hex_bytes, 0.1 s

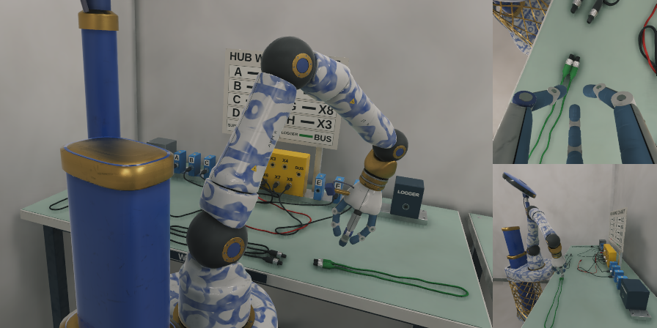R 268 461 898, -24 96 10, 38 0 92, 29, tips 0 -22 146, 19 11 147, -19 11 146. Base. Camera 545, 2 31 95, 100 -6 0

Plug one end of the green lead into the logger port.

7F47F383E800800800CBF800800800800800800800800800800800800
